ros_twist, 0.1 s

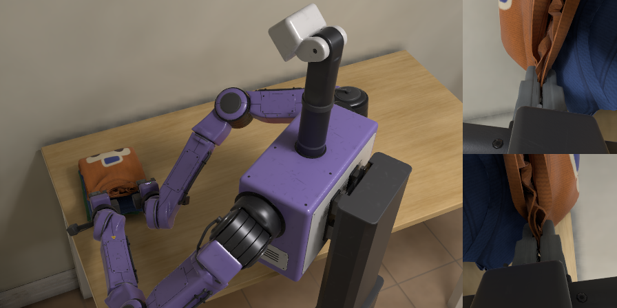R 538 16 68, 75 -52 -41, 34 -24 91, 8. L 614 126 68, 75 -52 -41, -34 24 -91, 7. Base. Camera -351 963 1466, 38 -60 -70, -83 -55 3

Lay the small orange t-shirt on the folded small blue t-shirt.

right_twist: {linear: {x: -0.003, y: 0.001, z: -0.004}, angular: {x: 0.00, y: 0.00, z: 0.00}}
right_gripper: {position: 0.004}
left_twist: {linear: {x: -0.001, y: 0.001, z: -0.004}, angular: {x: 0.00, y: 0.00, z: 0.00}}
left_gripper: {position: 0.004}
cmd_vel: {linear: {x: 0.000, y: 0.000}, angular: {z: 0.00}}
